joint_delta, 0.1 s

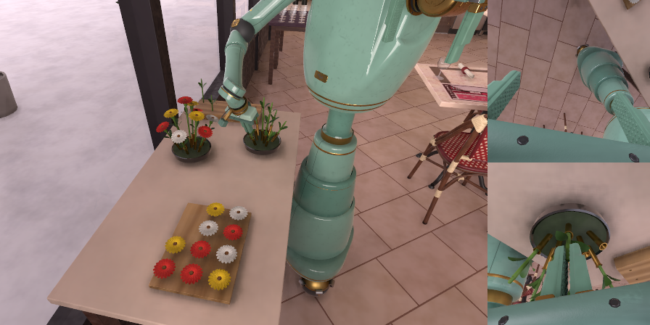R joints 50 22 -87 76 105 -108 62, 330 -148 930, -39 -13 -91, 46 -89 -7, 5. L joints 6 136 0 117 161 -90 46, 312 386 1394, 0 0 -100, 0 -100 0, 110. Torso joints 548. Base. Camera 817 685 1551, -38 -68 -63, -87 49 0

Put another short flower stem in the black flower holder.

R499496498491500498498517 B500500500
